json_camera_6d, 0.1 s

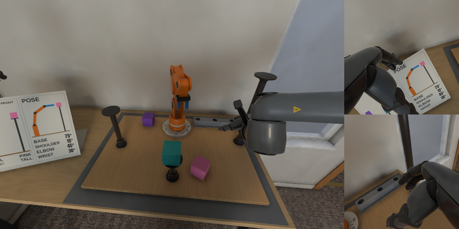R 224 39 536, -36 18 91, 87 -29 40, 69, tips 17 4 124, 27 89 125, 6 89 125, -13 41 66. L -538 -87 399, 17 77 62, 25 57 -78, 96, tips 17 13 122, 29 -106 123, 6 -107 125, -13 -40 67. Base. Head 1 36. Camera 530, 0 -81 -59
{"right": {"position": [0.224, 0.039, 0.536], "rotation": [-0.341, -0.939, 0.052, 0.868, -0.293, 0.401], "gripper": 0.069, "thumb": [0.017, 0.004, 0.124], "index": [0.027, 0.089, 0.125], "middle": [0.006, 0.089, 0.125], "ring": [-0.013, 0.041, 0.066]}, "left": {"position": [-0.538, -0.087, 0.399], "rotation": [0.953, -0.285, 0.099, 0.252, 0.571, -0.781], "gripper": 0.096, "thumb": [0.017, 0.013, 0.122], "index": [0.029, -0.106, 0.123], "middle": [0.006, -0.107, 0.125], "ring": [-0.013, -0.040, 0.067]}, "base": [0.000, 0.000, 0.000], "head": [0.011, 0.633]}

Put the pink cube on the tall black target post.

{"right": {"position": [0.195, 0.058, 0.536], "rotation": [-0.444, -0.892, 0.087, 0.801, -0.352, 0.484], "gripper": 0.082, "thumb": [0.017, -0.003, 0.124], "index": [0.028, 0.096, 0.125], "middle": [0.006, 0.096, 0.125], "ring": [-0.013, 0.041, 0.066]}, "left": {"position": [-0.538, -0.087, 0.399], "rotation": [0.953, -0.285, 0.099, 0.252, 0.571, -0.781], "gripper": 0.096, "thumb": [0.017, 0.013, 0.122], "index": [0.029, -0.106, 0.123], "middle": [0.006, -0.107, 0.125], "ring": [-0.013, -0.040, 0.067]}, "base": [0.000, 0.000, 0.000], "head": [0.012, 0.633]}
